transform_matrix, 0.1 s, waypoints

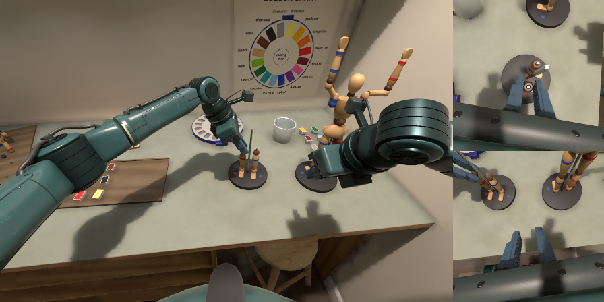R 408 -199 184, 49 8 -87, 18 -98 0, 24. L 572 -52 116, 2 -50 -87, -100 -4 0, 17. Base. Head 0 41. Camera 113 0 504, 75 0 -66, 0 -100 0
right matrix: 0.852 0.175 0.493 0.408 0.153 -0.985 0.085 -0.199 0.500 0.003 -0.866 0.184; gripper: 0.024
left matrix: 0.035 -0.999 0.018 0.572 -0.865 -0.039 -0.500 -0.052 0.501 0.002 -0.866 0.116; gripper: 0.017
base: 0.000 0.000 0.000
head: -0.002 0.720

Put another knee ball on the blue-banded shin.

left matrix: 0.048 -0.998 0.028 0.572 -0.864 -0.055 -0.500 -0.051 0.501 -0.001 -0.865 0.108; gripper: 0.000
head: 0.010 0.718
